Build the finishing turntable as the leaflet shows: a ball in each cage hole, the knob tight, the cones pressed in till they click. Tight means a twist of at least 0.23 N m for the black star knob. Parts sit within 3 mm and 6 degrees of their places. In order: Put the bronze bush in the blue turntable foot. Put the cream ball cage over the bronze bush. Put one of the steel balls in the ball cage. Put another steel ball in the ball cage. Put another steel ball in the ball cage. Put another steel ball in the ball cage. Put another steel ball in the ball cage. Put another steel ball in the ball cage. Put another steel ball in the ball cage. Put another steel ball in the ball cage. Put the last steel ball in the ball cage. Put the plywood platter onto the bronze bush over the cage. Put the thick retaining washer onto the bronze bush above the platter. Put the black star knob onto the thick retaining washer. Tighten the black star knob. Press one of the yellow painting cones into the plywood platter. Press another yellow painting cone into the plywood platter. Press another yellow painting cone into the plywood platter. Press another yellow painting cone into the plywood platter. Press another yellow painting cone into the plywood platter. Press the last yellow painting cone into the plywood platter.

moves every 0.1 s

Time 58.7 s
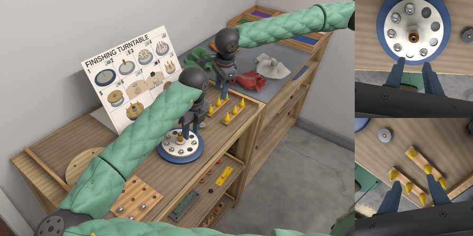C542 R543661467500600500471500596048e666591491 L510666413500600500576500565033e447633309

L475490459
L473499457
L473504457
L473505458
L473505458
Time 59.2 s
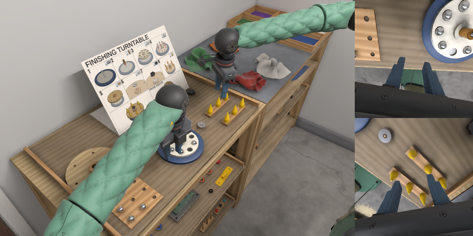C542 R542661467500600500471500596048e666591491 L497667393500600501576500565033e445630280

L475505458
L474506457e506491449
L475506458
L474507458
L475510461
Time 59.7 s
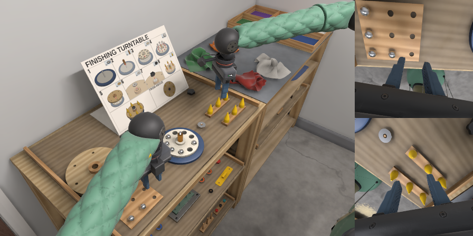C542 R542661467500600500471500596048e666591492 L481671367500600501576500565033e449625249

L479516466
L485520474
L492516487
L498510496
L501504500
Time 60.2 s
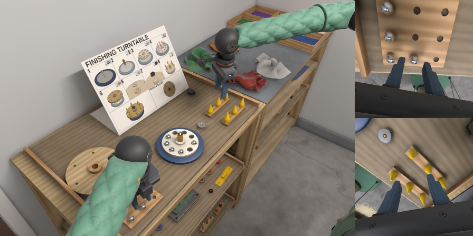C542 R542661467500600500471500596048e666592492 L475680358500600500576500565033e453623234

hold
hold
hold
hold
L502506500
L502513500
